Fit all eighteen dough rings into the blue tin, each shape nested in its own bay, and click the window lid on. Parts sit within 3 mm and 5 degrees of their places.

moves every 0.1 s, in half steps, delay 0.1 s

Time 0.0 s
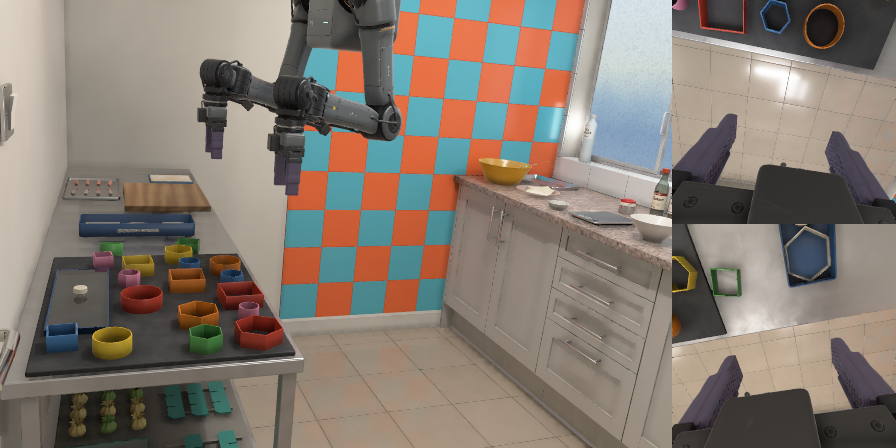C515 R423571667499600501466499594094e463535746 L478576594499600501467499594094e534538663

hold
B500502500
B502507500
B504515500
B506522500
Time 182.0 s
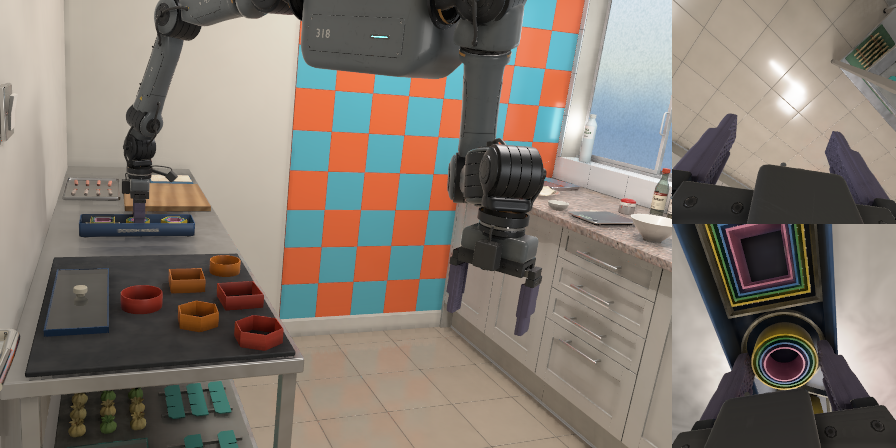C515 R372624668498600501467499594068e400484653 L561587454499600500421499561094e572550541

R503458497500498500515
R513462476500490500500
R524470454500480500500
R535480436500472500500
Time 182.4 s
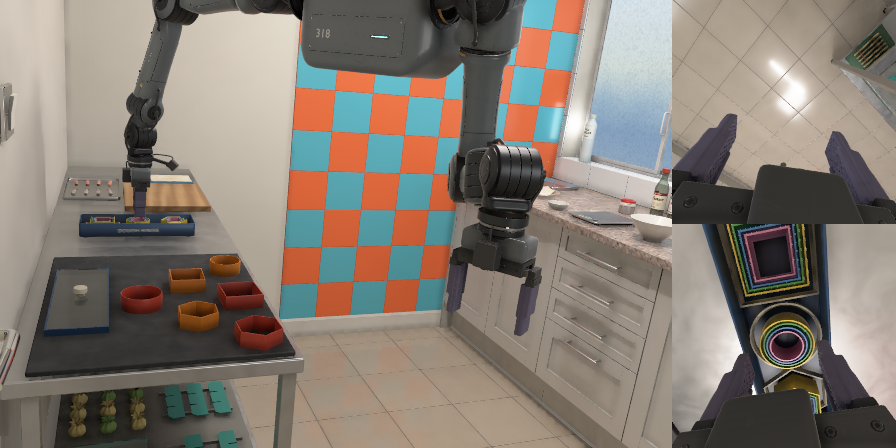C515 R373616666498600501464498593068e399475654 L561588454499600500421499561094e572550541

R538486429500468500500
R541488425498466498500
R541490423498466498500
R541494423500468500500
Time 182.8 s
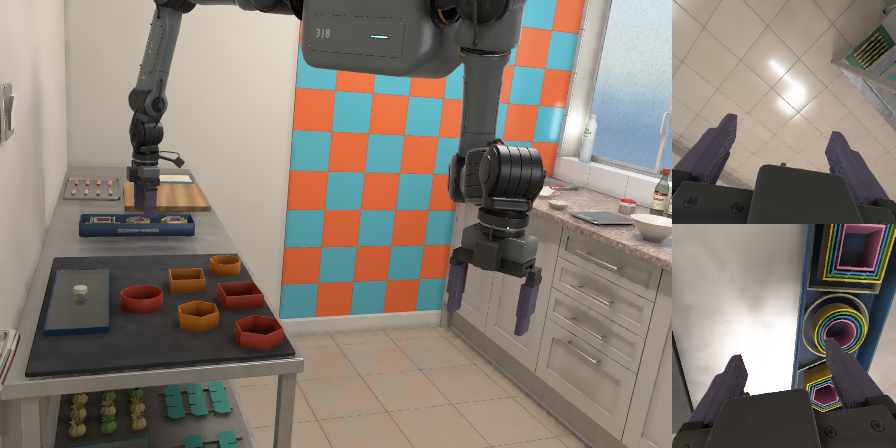C515 R382612651498600500443499582083e398468653 L561588454499600500421499561094e572550541

R543496424500468500500
R545496424500466500500
R543496425500466500500
R541496423500466500500
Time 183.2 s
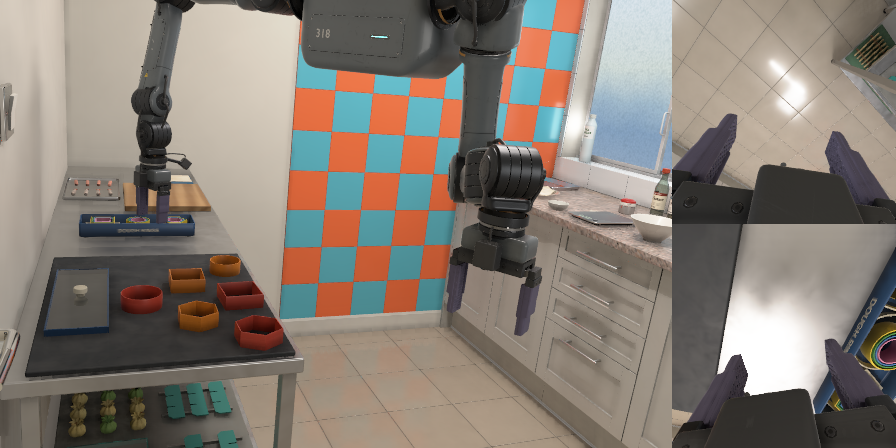C515 R391610634498600500424499565083e398468653 L561588454499600500421499561094e572550541

R541498423500466500500
R543500424500466498500
R543500424500468500500
R543500424500468500500
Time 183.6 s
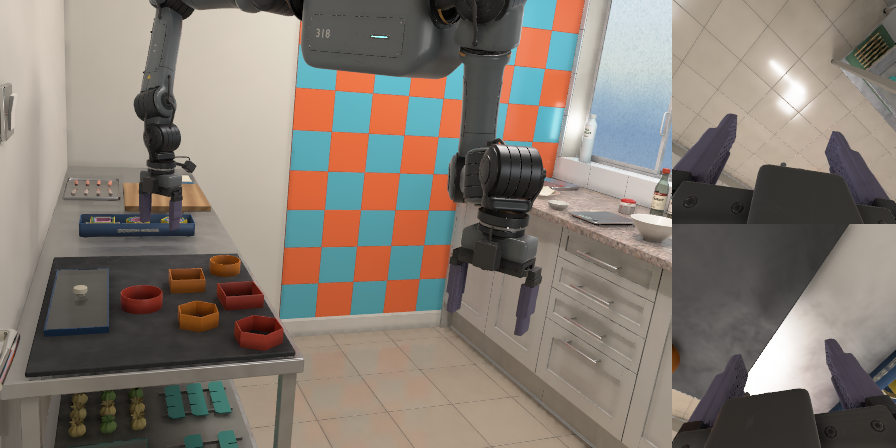C515 R401610616498600499409499542083e398473652 L561588454499600500421499561094e572550541

R543500424500466500500
R541500423500466500500
R543502424500466500500e496556472
R543504424500466500500
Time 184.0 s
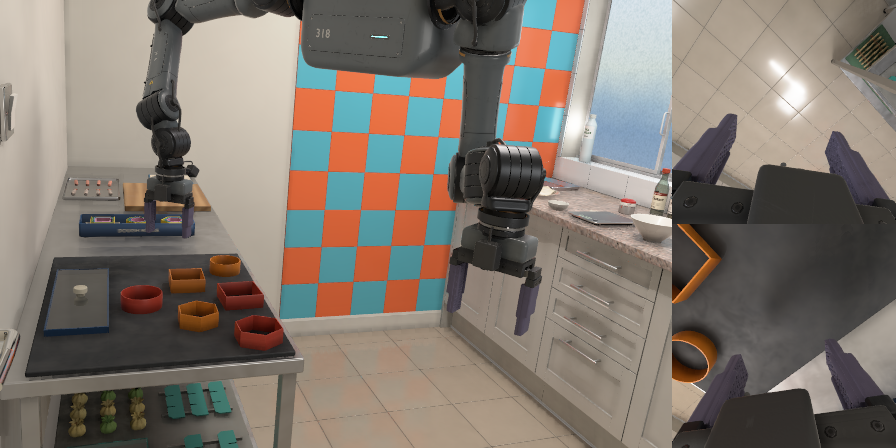C515 R411610599498600499402498517083e398484649 L561588454499600500421499561094e572550541

R541504423500468500500
R543506427502468500500
R541510427500468500500
R538512430500470500500
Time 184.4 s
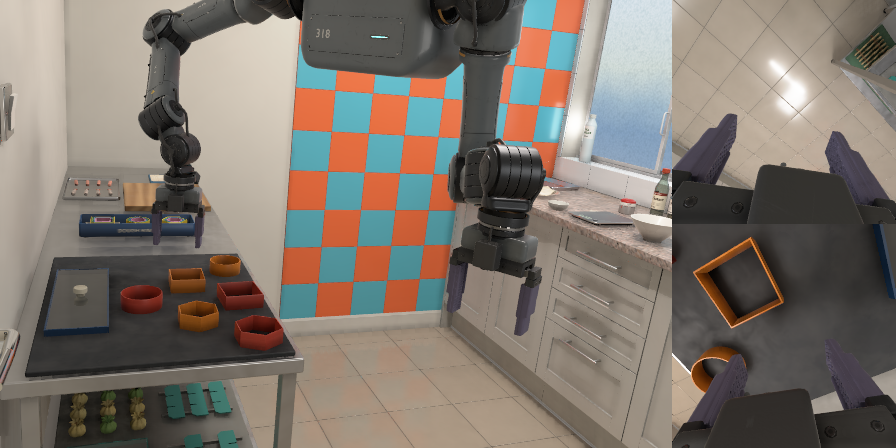C515 R420611583498600499400498491083e397498641 L561588454499600500421499561094e572550541

R533514442500474500500
R524518454500480500500
R517520467500486500500
R508518483500492500500
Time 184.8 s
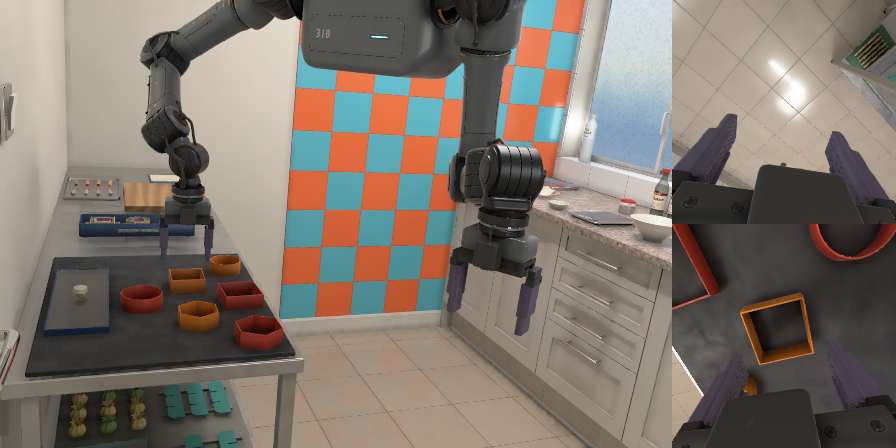C515 R428614569499600498404498472083e399510631 L561587454499600500421499561094e572550541

R503516497
R500510500
R502504500
hold
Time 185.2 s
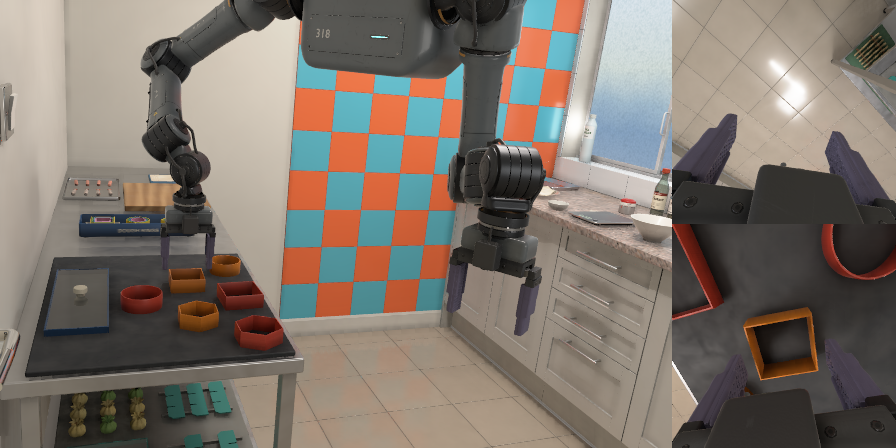C515 R429617567499600498405498468083e400513629 L561588454499600500421499561094e572550541

hold
hold
R500504500
R500510500502500500500
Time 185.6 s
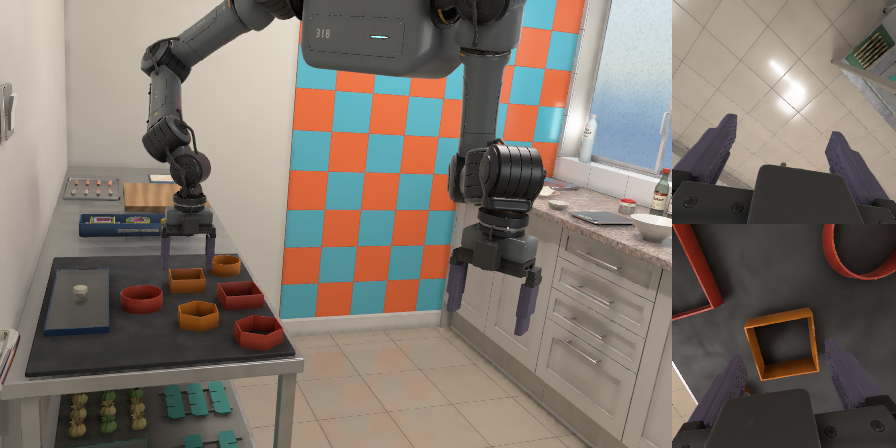C515 R429618567499600498405498468083e400513629 L561588454499600500421499561094e572550541

R500512502
R500510502
R500510502500500498500
R500512500
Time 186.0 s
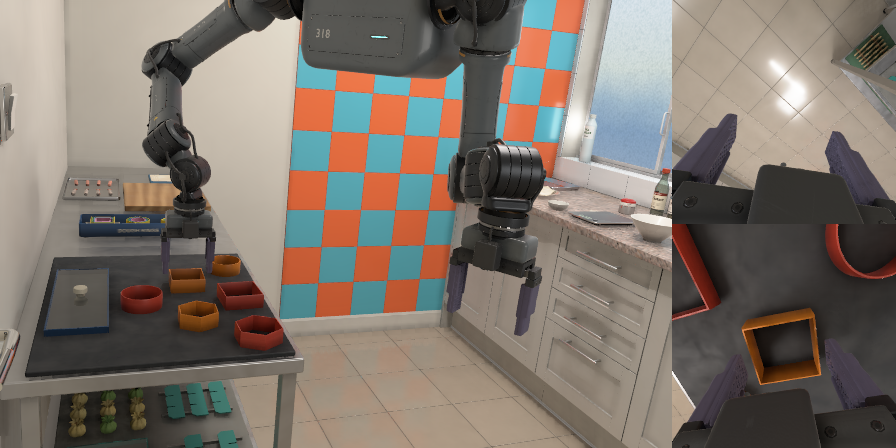C515 R429620567499600499405499468083e401514629 L561588454499600500421499561094e572550541

R500512498
R500510500
R500510500
R500512500
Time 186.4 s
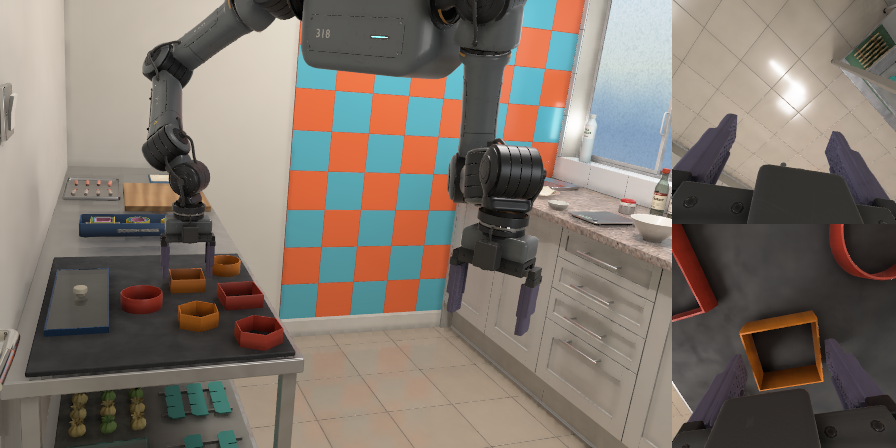C515 R429623567500600499405499468083e401515628 L561588454499600500421499561094e572550541

R500510500
R500504500
hold
hold
R500500500500500500497
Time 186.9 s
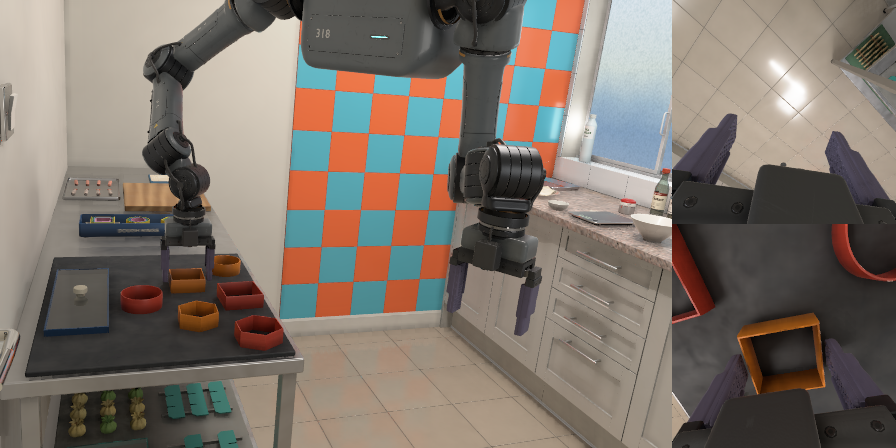C515 R429624567500600499405499468083e402516628 L561588454499600500421499561094e572550541

hold
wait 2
R500500500500500500497
hold
R500500500500500500497
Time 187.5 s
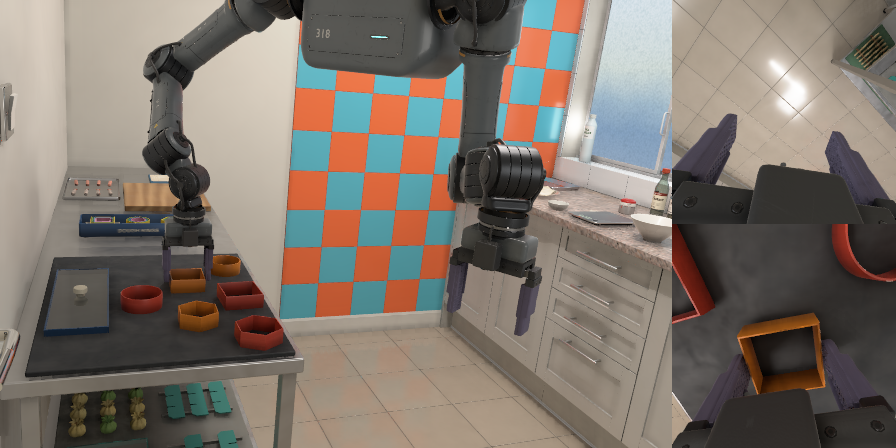C515 R429624567500600499405499468077e402516628 L561588454499600500421499561094e572550541

hold
R500500500500500500497
hold
R500500500500500500497
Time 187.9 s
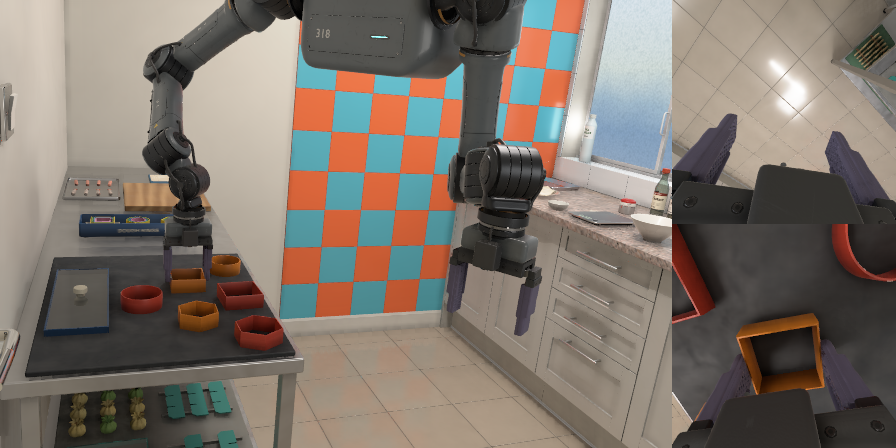C515 R429624567500600499405499468072e402516628 L561588454499600500421499561094e572550541

hold
hold
R500500500500500500497
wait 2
R500490500
R500478500
R498464500
R498456500
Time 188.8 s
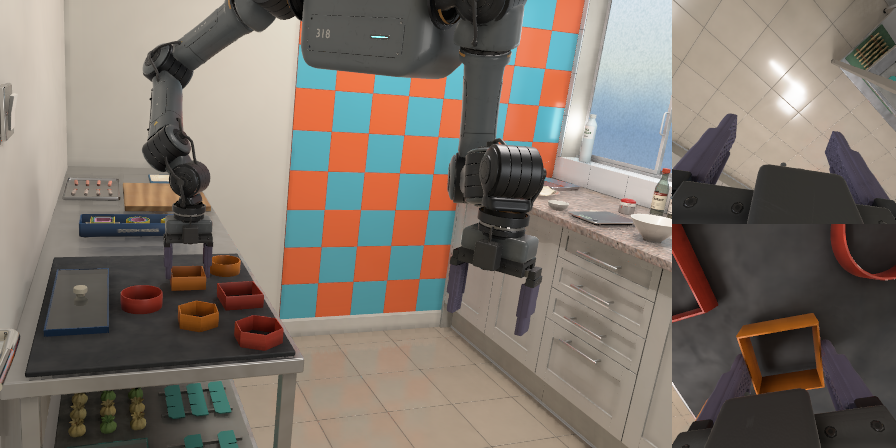C515 R429622567500600499405499468071e401515628 L561588454499600500421499561094e572550541

R492456508
R483458523
R466468542
R453478557
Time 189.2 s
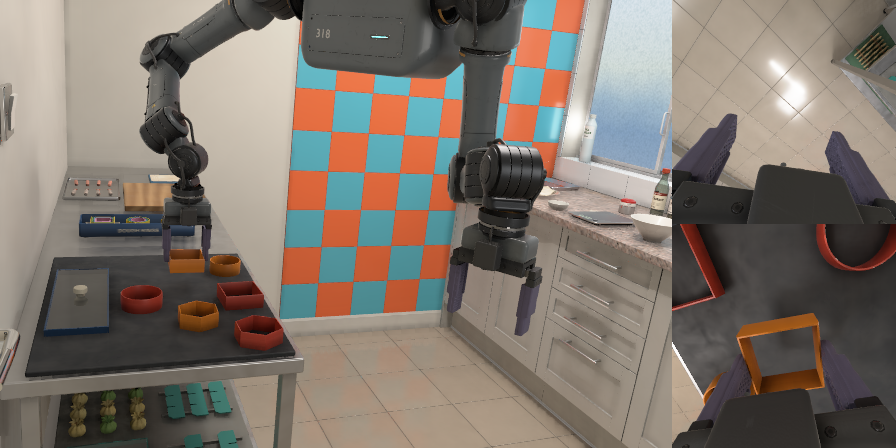C515 R427612569500600499405499468071e398509632 L561587453499600500421499561094e572550541

R442484569
R437488574
R436490576
R439492575
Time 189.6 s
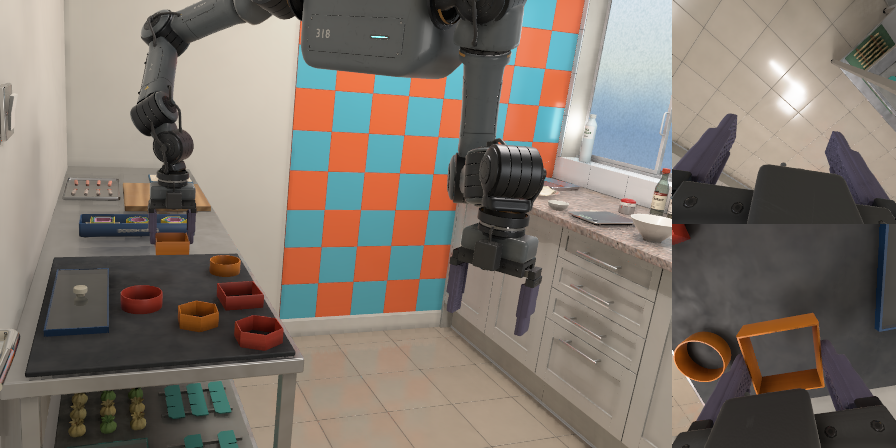C515 R415608584500600499405499468071e396494642 L561588454499600500421499561094e571550541

R439494575
R438494577
R437494574
R437496574
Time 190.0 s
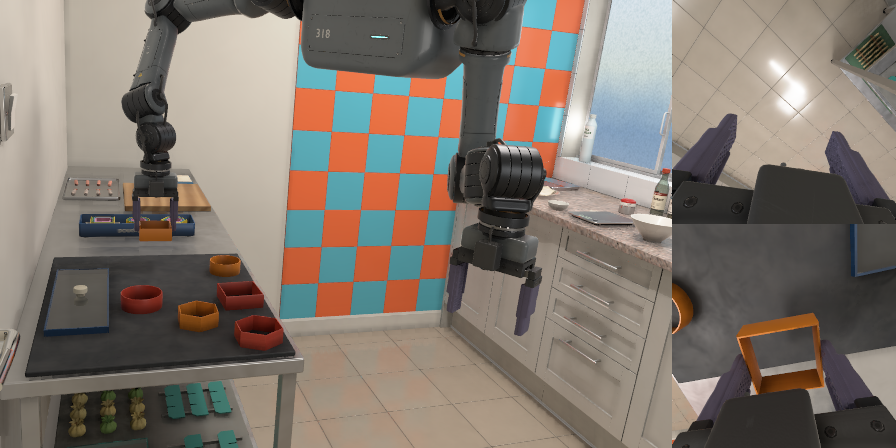C515 R401607601500600499405499468071e396479649 L561588454499600500421499561094e571550541

R436498576
R438498577500498502500
R437498574
R439500575500500500500
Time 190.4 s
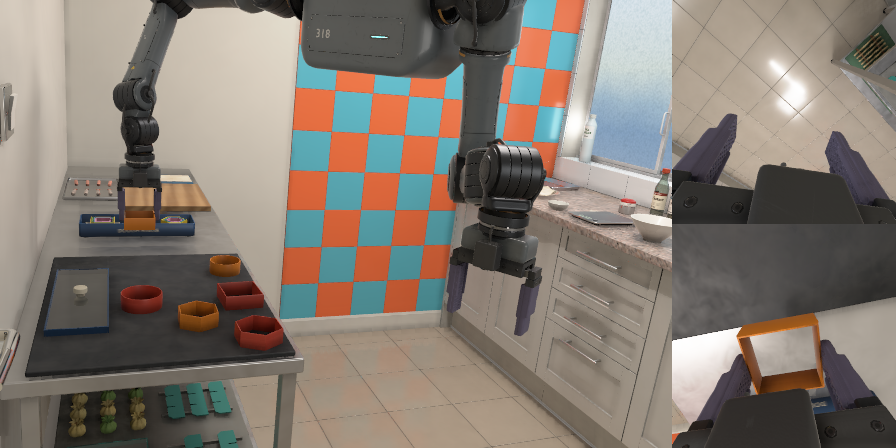C515 R386606617499600499405499468071e397470652 L561588454499600500421499561094e571550541

R436502576
R436504576
R436504576
R437506574
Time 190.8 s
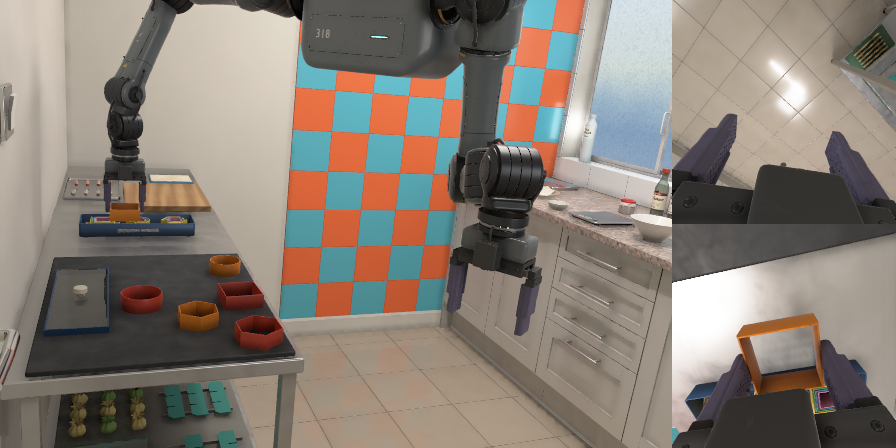C515 R372606634499600499405499468071e398468652 L561588454499600500421499561094e571550541

R437508572
R439508571
R445510564
R454512551
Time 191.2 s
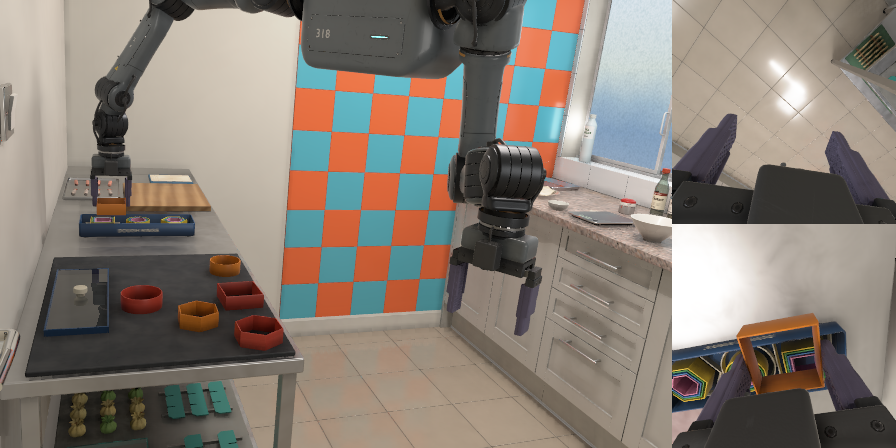C515 R358608651500600499405499467071e398473652 L561588454499600500421499561094e572550541

R468516536
R478518524
R491520514
R499520506
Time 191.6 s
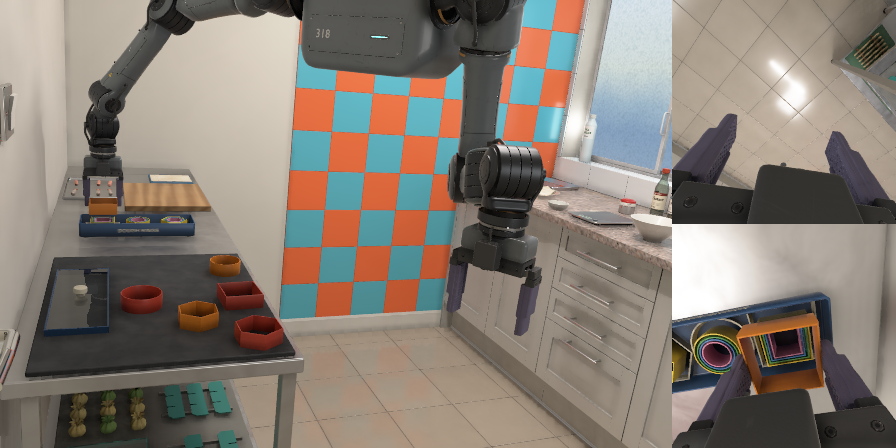C515 R350611659500600498405499468071e398482650 L561588454499600500421499561094e572550541

R500518500
R500514500
R500508500
hold
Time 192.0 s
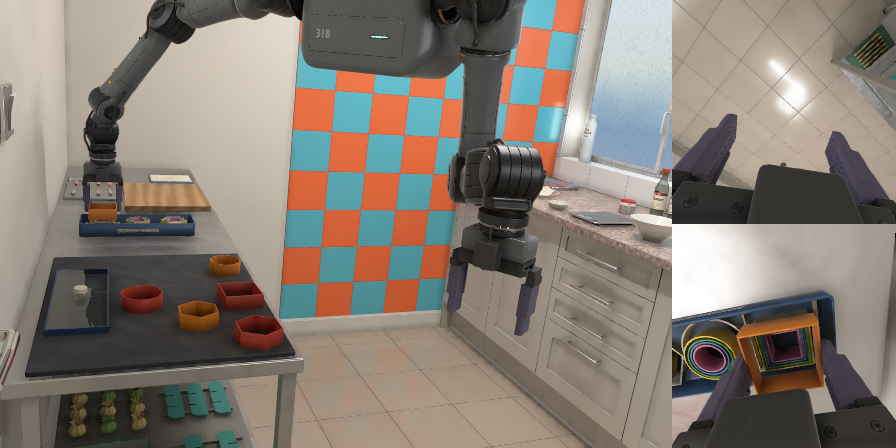C515 R350615660499600499405499468071e398486649 L561588454499600500421499561094e572550541

hold
hold
R500502500
R498504500
R498506500
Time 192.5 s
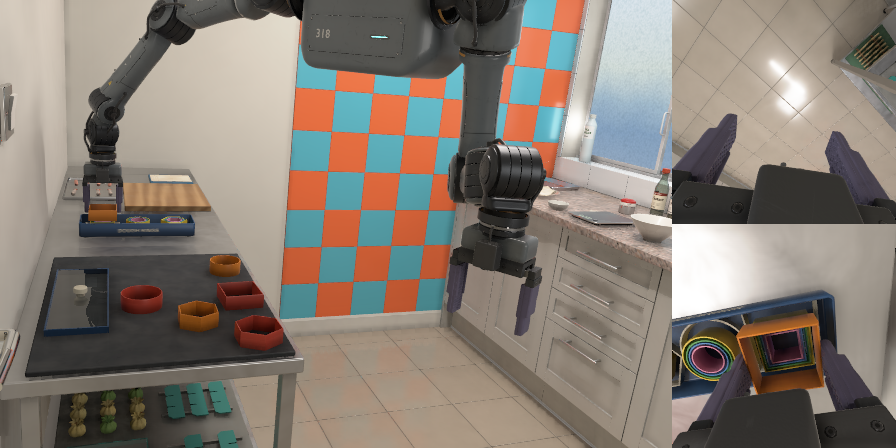C515 R350616660499600499405499468071e398487649 L561588454499600500421499561094e572550541

R500506500
hold
hold
hold
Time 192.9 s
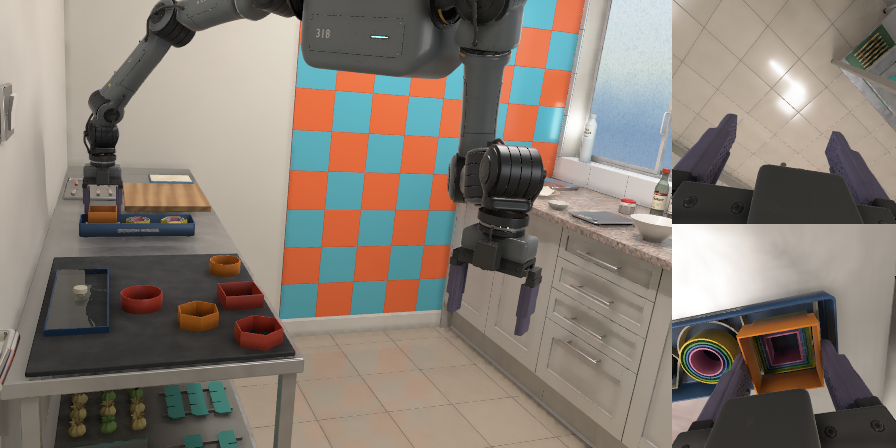C515 R350617660499600499405499468071e398488649 L561588454499600500421499561094e572550541

R498500502
R498502502
hold
R500500500
hold
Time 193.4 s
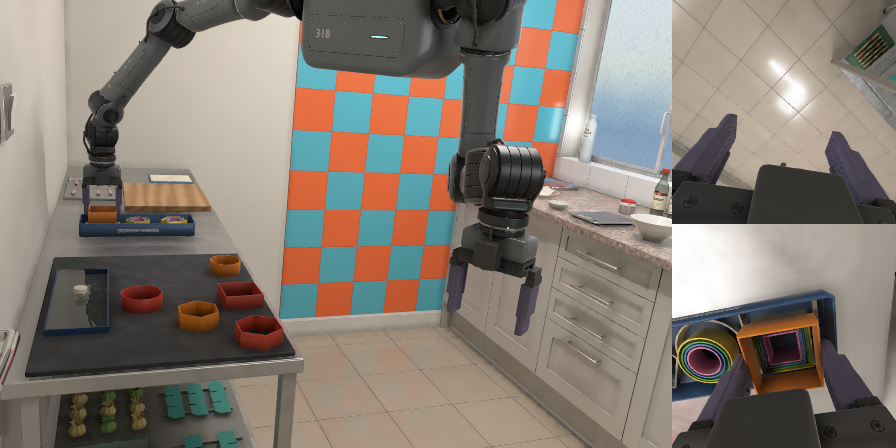C515 R350617660499600499405499468071e399489649 L561588454499600500421499561094e572550541

hold
R500502500
R500506500
R500508500
R500510500
R500510500
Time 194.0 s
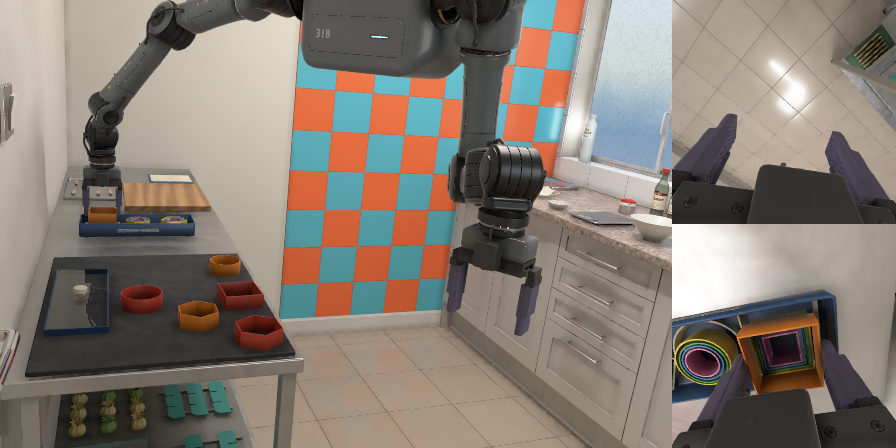C515 R350618660499600499405499468071e399490648 L561588454499600500421499561094e572550541

R500510500
R500510500
R500510500
R500510500
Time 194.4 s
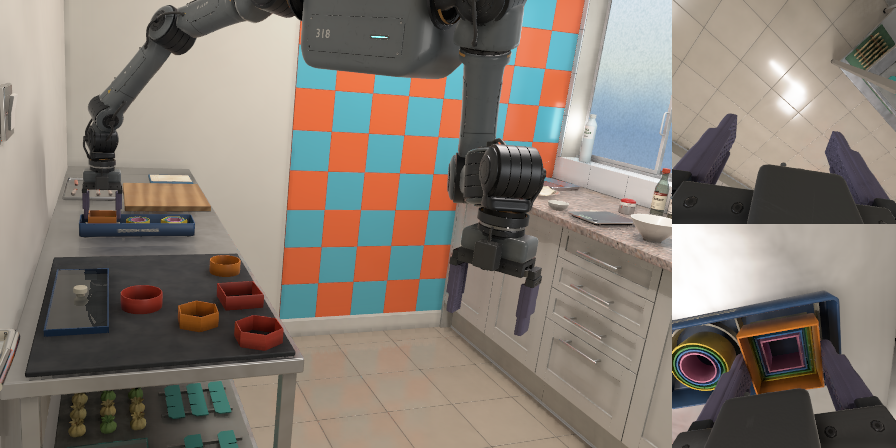C515 R350621660499600499405499468071e399493647 L561588454499600500421499561094e572550541

R500510500
R502510500
R500510500
R500506502
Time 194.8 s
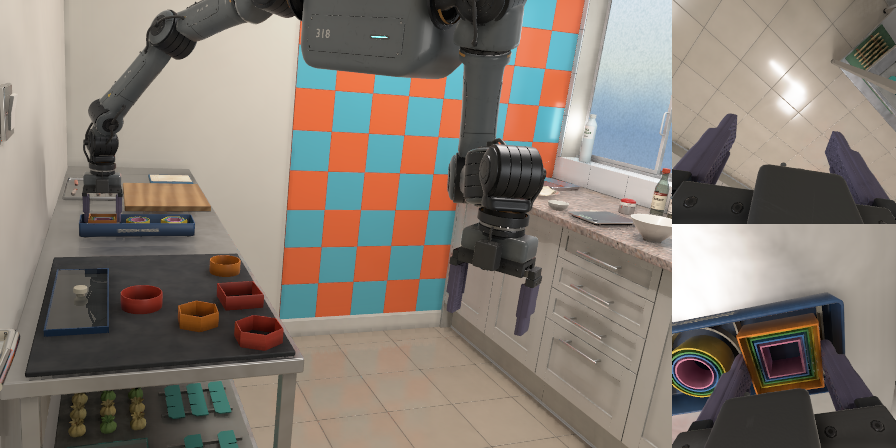C515 R350623660499600499405499468071e399496646 L561588454499600500421499561094e572550541

R500502500
hold
hold
R500500500500498500496
R500502500500498500509
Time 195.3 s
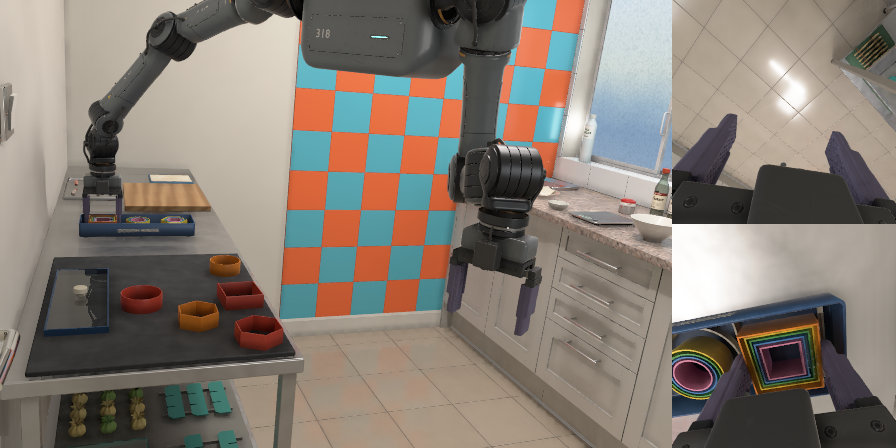C515 R350624660499600499405499468071e400497646 L561588454499600500421499561094e572550541

R500502500500500500500
R500502500
R498502500
R500502498
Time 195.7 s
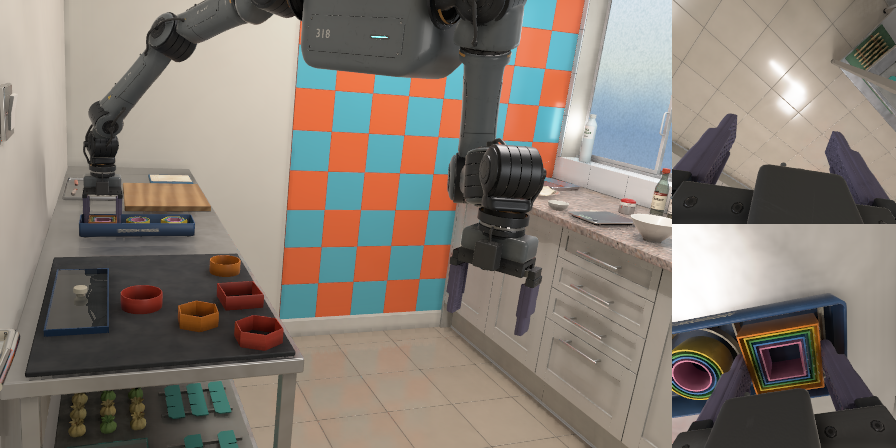C515 R350624660499600499406499467072e400497646 L561588454499600500421499561094e572550541

R500504498
hold
R500502500
hold
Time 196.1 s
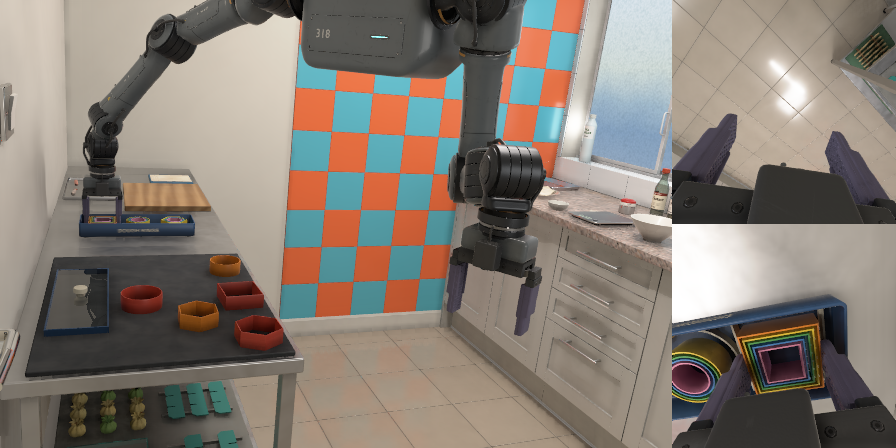C515 R350625660499600499406499467072e400498645 L561588454499600500421499561094e572550541

hold
R500502500500500500514
R500502500500500500506
hold
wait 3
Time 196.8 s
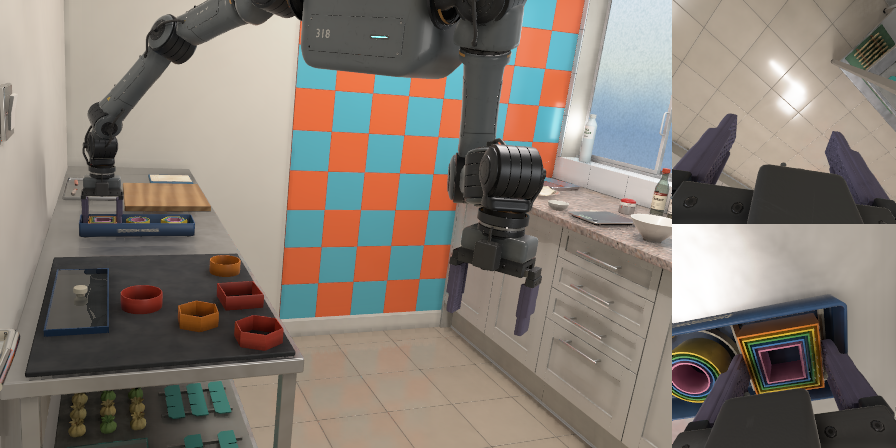C515 R350625660500600499406499467078e400498645 L561588454499600500421499561094e572550541

hold
hold
R500488500
R500476500
R500462502
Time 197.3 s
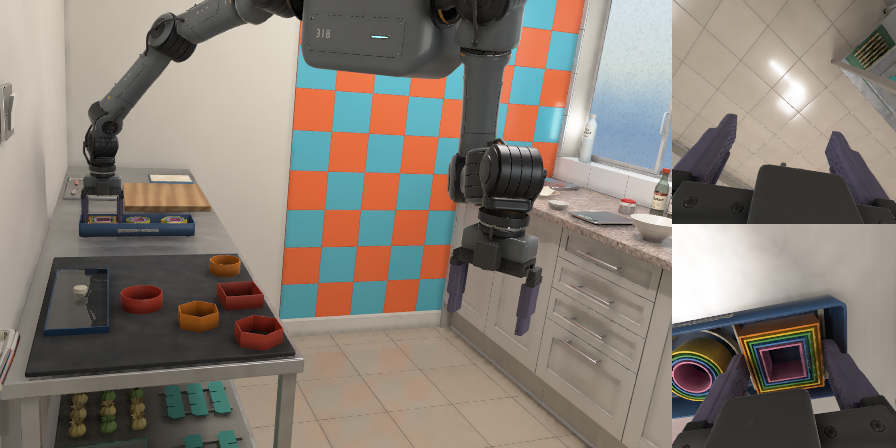C515 R350623660499600499406499467078e400497646 L561587453499600500421499561094e572550541

R503456497500500500513
R521464480
R542476460
R558484443
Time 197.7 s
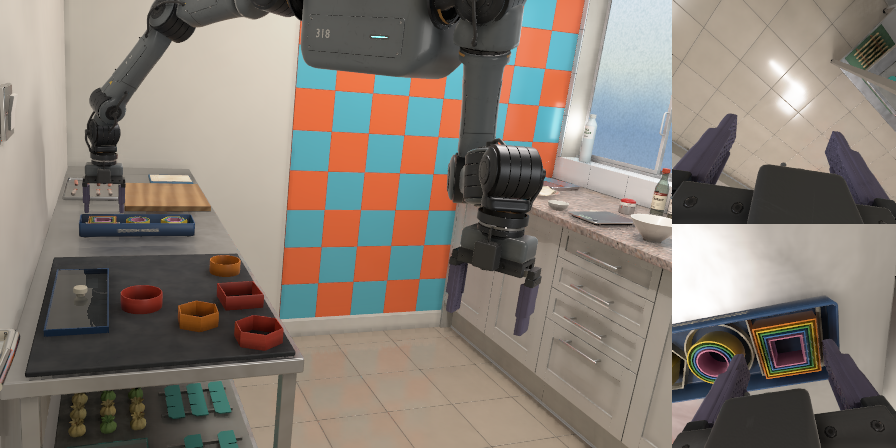C515 R353615657499600499406499467078e398485650 L561588454499600500421499561094e572550541

R566486435498498500500
R571488430
R573490430
R571492430
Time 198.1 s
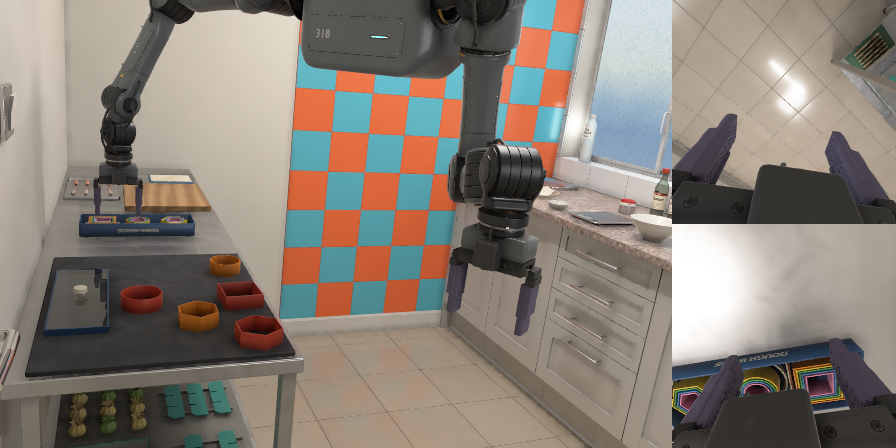C515 R368612643499600499406498466091e398474652 L561588454499600500421499561094e572550541

R570494431500498500500
R573496430
R573496430500498498500
R571496428
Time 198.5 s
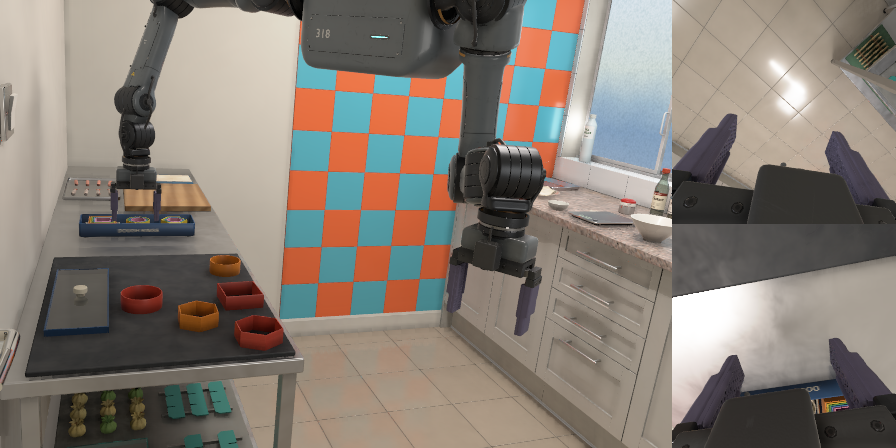C515 R384611627499600499406498465091e397471652 L561588454499600500421499561094e572550541

R572496426
R573498428500498500500
R571498430
R571500428
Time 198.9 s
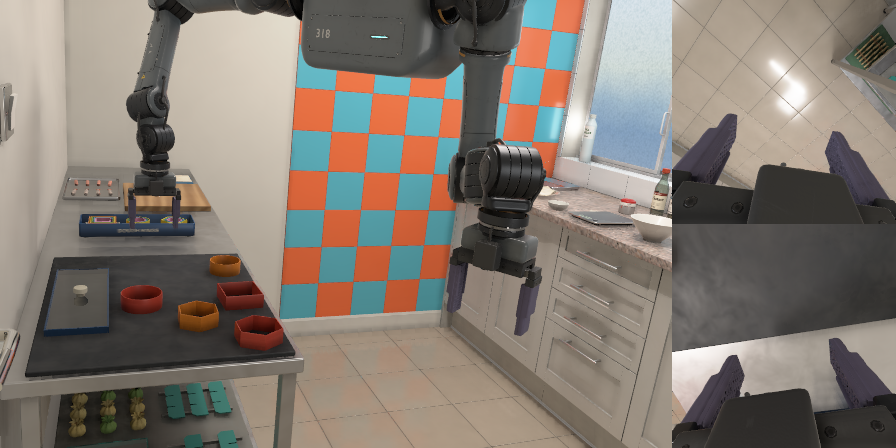C515 R400610611499600499407499464091e397475651 L561588454499600500421499561094e572550541

R571500428498498500500e498546483
R571500430
R569500429
R573502430
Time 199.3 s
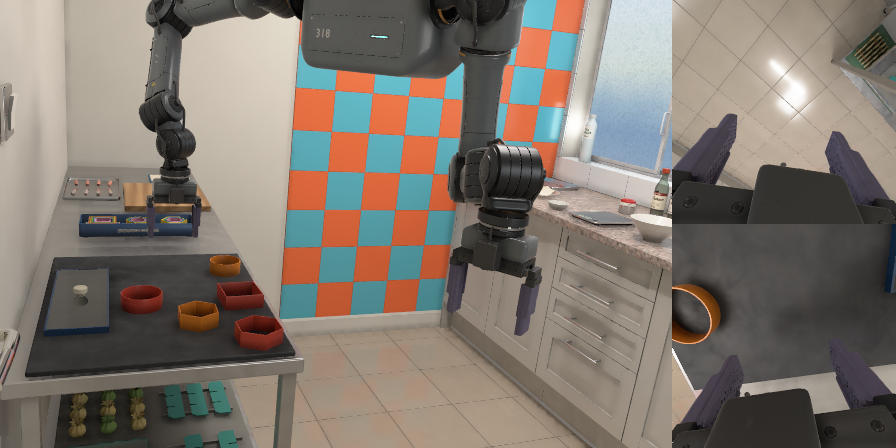C515 R416610595499600498407498463091e397485648 L561588454499600500421499561094e572550541

R571502428500498500500
R571504430
R573504430
R573504430
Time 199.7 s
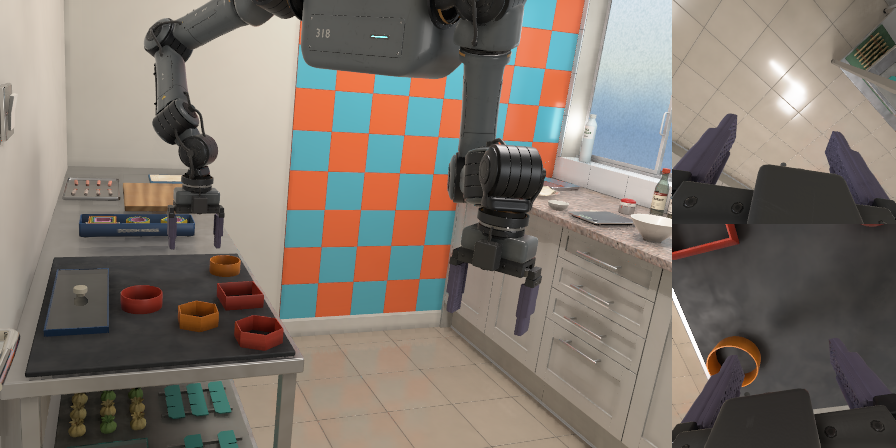C515 R432610580499600498407498462091e398501640 L561588454499600500421499561094e572550541

R573506430500498500500
R571506428e526580420
R571508430502498500500e531574415
R563510436e536564422
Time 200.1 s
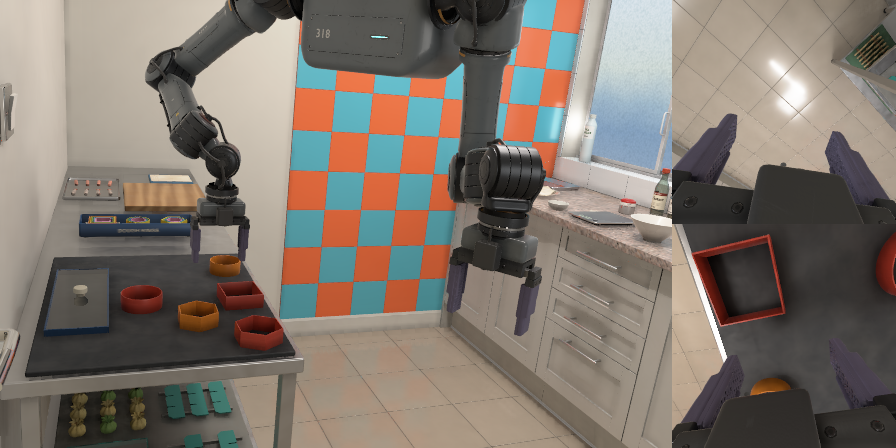C515 R448611564499600498408498461091e403519626 L561588454499600500421499561094e572550541

R555514446
R542518460
R529518471500498500500
R513518487
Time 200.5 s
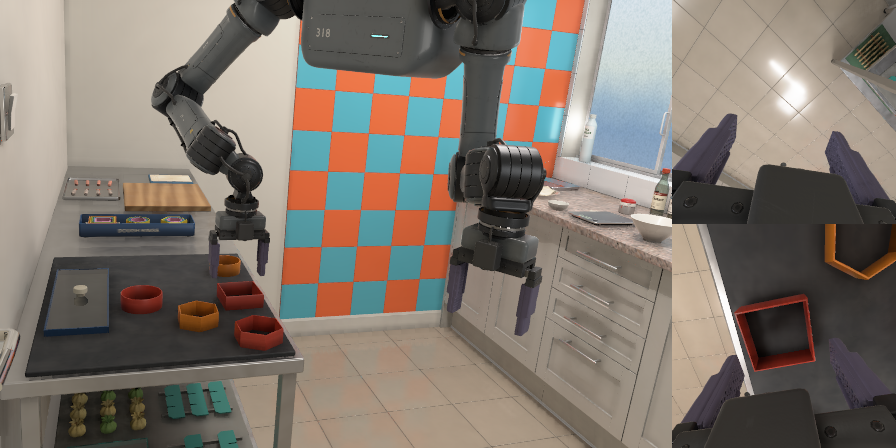C515 R459615553499600498408498461091e411531611 L561587453499600500421499561094e572550541

R503516497
R500510500
hold
hold
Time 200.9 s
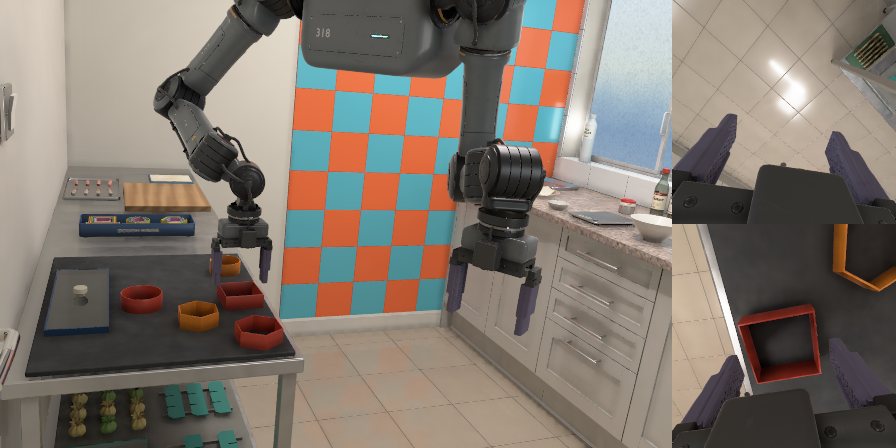C515 R460618552499600498408498460091e413533609 L561588454499600500421499561094e571550541

hold
hold
R500506500
R502510500500500498500
R502510502
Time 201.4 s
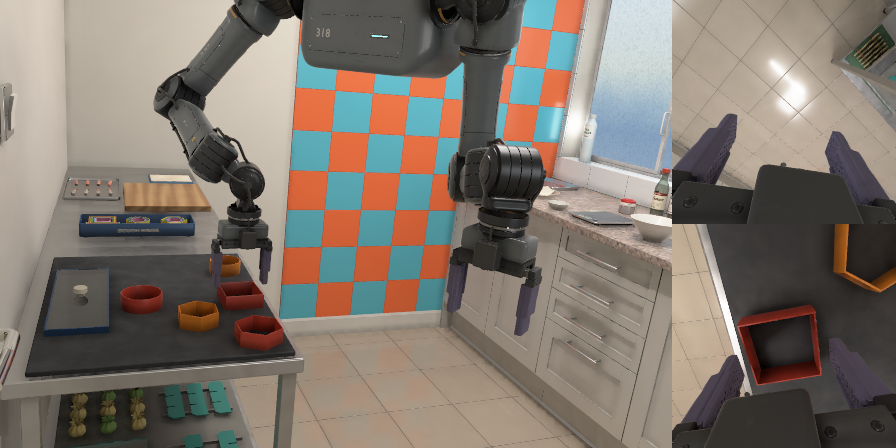C515 R460618552499600498408498460091e413533609 L561588454499600500421499561094e571550541

R502510502
R502512500
R502512500
R500512500
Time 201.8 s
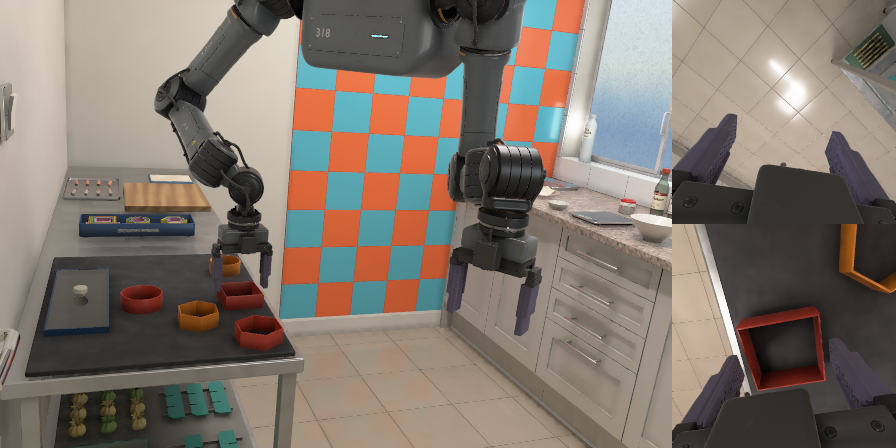C515 R460621552500600499408499460091e413533610 L561588454499600500421499561094e571550541

R500512500
R500510500
R500510500
R498508500
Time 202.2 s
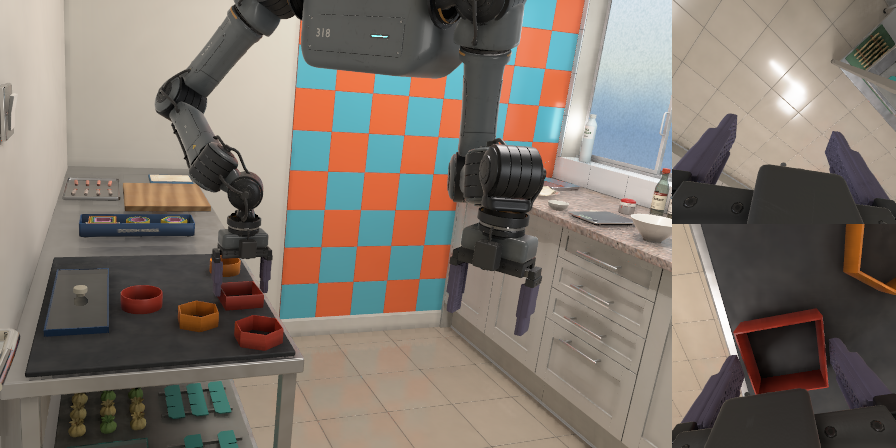C515 R460623552500600499408499460091e414533610 L561588454499600500421499561094e571550541

R500504500
hold
hold
R500500500500500500497
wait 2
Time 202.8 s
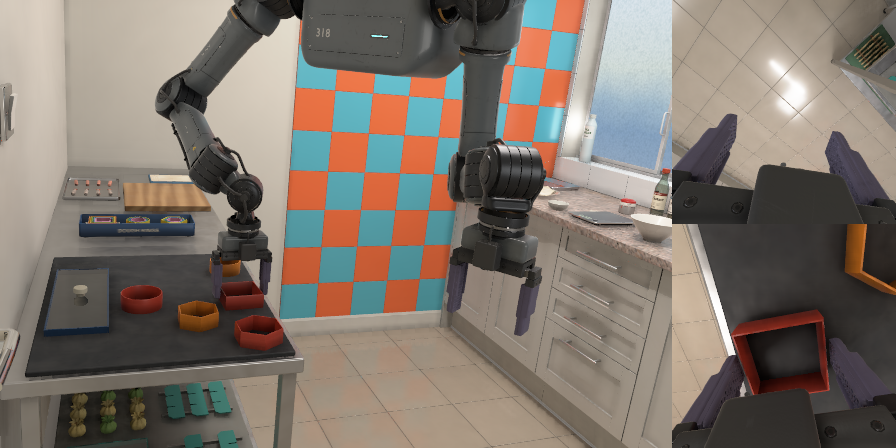C515 R460624552500600499408499460091e414533610 L561588454499600500421499561094e571550541

R500500500500500500497
hold
R500500500500500500497
hold
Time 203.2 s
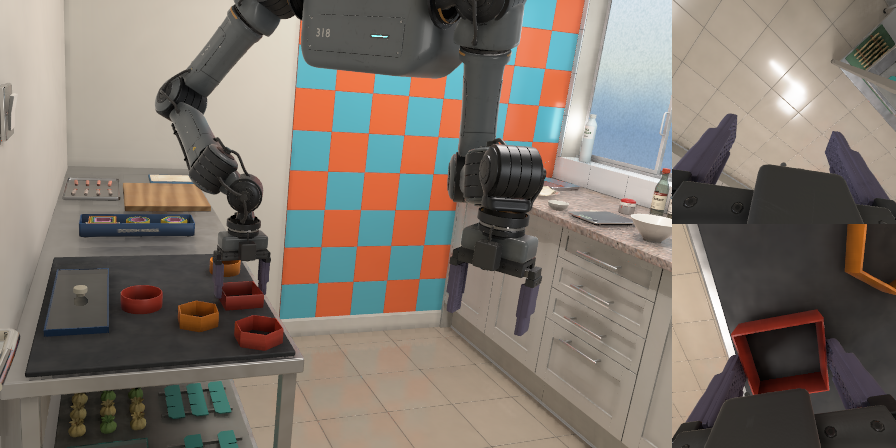C515 R460624552500600499408499460085e414533610 L561588454499600500421499561094e571550541

R500500500500500500497
hold
R500500500500500500497
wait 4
R500490500
